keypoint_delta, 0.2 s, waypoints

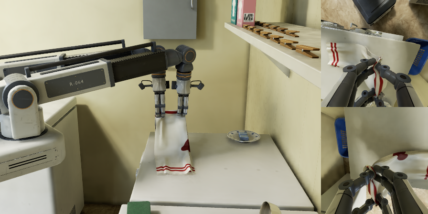R 84 428 1369, -4 99 13, 4 13 -99, 0, tips 0 -8 146, 12 5 147, -12 4 147. L -4 431 1363, 3 99 -13, -4 13 99, 0, tips 0 10 146, 12 -4 147, -12 -4 147. Camera 575, 0 28 96, 100 1 0

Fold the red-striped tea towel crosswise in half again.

R504457500498499499498499499t500509496i500493498m500494497 L503457501501499499501499499t500490496i500508497m500506497
